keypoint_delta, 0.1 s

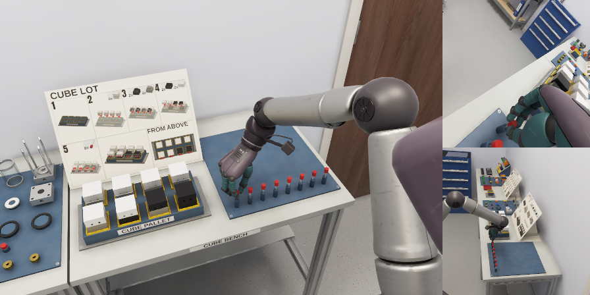R 29 732 662, 0 100 0, -79 0 -61, 3, tips 16 38 124, 24 57 126, 6 55 125, -10 40 58, -21 40 53. Base. Camera 1602, -1 65 76, 100 2 0

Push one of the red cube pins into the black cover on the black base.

R500488500497500498504500504t500509497i499496499m500495497r500500499l500501499
